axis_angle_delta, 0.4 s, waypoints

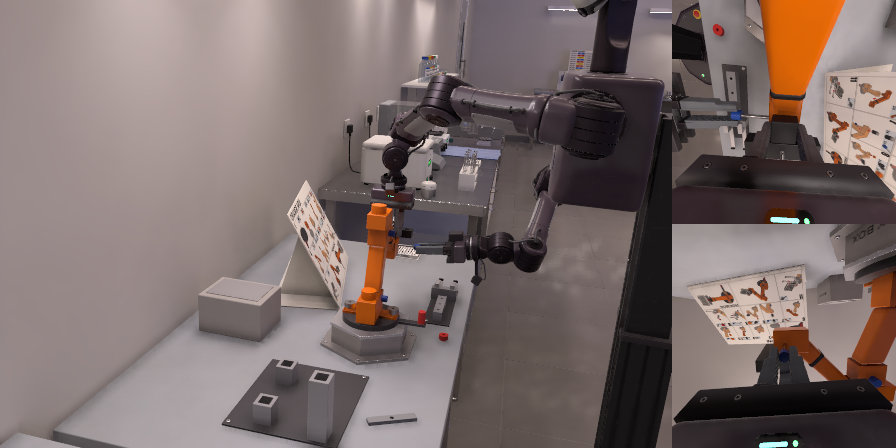R 443 -95 984, 99 9 -14, -9 100 0, 15. L 529 -92 1022, 1 -5 -100, 100 9 0, 35. Base. Camera 98 1473 1525, 34 -90 -29, -93 -36 4

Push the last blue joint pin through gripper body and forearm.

right position: 1.0 0.2 0.0; rotation: -0.86 0.22 0.46 0.2; gripper: 0.0
left position: 0.1 0.2 -0.3; rotation: -0.59 0.58 0.56 0.5; gripper: 0.0
base: 0.0 0.0 0.0
